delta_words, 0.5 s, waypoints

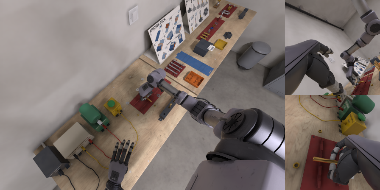R 26 832 402, 9 100 2, -90 9 -43, 0, tips 15 35 108, 22 55 109, 5 45 66, -12 41 59, -27 38 54. L -65 675 41, 28 42 86, -13 91 -40, 96, tips 15 12 123, 26 -105 124, 5 -106 125, -16 -106 122, -40 -102 103. Base. Head -52 63. Camera 1669, 0 89 45, 100 0 0

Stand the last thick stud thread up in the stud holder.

R right 30 up 26 near 29 tipaway 20 cw 26 tipright 2t501503499i500496498m500500500r500500500l500500500 L right 0t500500500 B500500500
